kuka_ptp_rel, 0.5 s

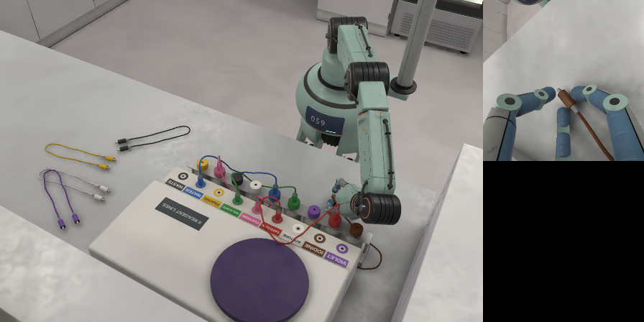R joints -28 67 45 -16 108 -15, 460 194 20, -52 -53 -67, 47 48 -74, 24, tips 0 -20 147, 18 10 147, -18 10 147. Torso joints 298. Base. Camera 1360 392 1027, -62 -35 -70, -50 86 1

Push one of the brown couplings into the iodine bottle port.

PTP_REL {A1 0.03, A2 0.08, A3 0.20, A4 0.01, A5 -0.28, A6 0.05}
GRIP(24.9)
